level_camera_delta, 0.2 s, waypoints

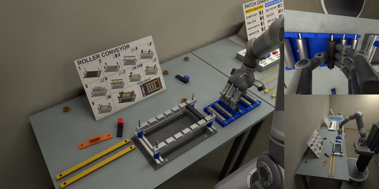R 426 777 795, -16 98 -10, -83 -19 -53, 19, tips 0 -23 176, 30 20 178, 0 20 178, -30 20 178. Base. Camera 1635, -1 67 74, 100 1 0

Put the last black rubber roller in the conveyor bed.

R500496500500500500485t500515494i500492497m500491497r500493498 B500500500
